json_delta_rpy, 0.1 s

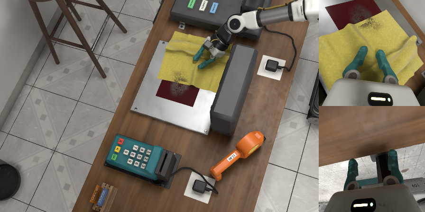R 400 46 53, 0 0 -100, 0 -100 0, 72. L 702 444 29, 53 58 -62, 73 -68 -1, 20. Camera 437 1037 1256, 26 -29 -92, -92 -36 -14

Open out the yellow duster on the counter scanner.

{"left": {"position": {"x": -1.1, "y": 3.3, "z": 5.1}, "rotation": {"roll": 0.4, "pitch": -0.3, "yaw": 1.5}}}
